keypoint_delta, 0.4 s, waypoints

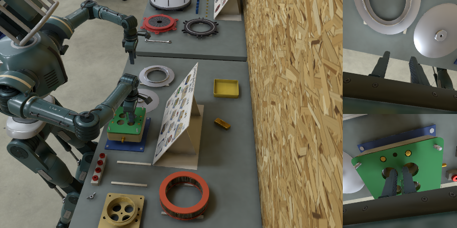R -192 1095 1142, -4 100 0, -11 0 -99, 14. L -212 1037 1526, 0 100 0, -11 0 -99, 43. Base. Camera 2019, -1 68 73, 100 1 0

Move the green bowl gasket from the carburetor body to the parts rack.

R500494500500499497501499505 B500500500
